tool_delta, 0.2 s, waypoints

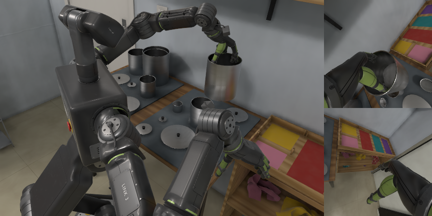R 228 542 456, 0 100 0, 98 0 18, 96, tips 15 -12 123, 21 106 124, 4 106 125, -13 107 122, -28 104 102. L 259 439 928, 0 100 0, -90 0 -44, 96, tips 16 4 125, 23 -111 122, 5 -104 127, -10 -40 66, -22 -39 60. Base. Camera 1611, 1 59 81, 100 -2 0

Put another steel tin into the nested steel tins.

R500500500 L451525500500500494500t502525490i502493497m498485495r500500500l500500500 B500500500
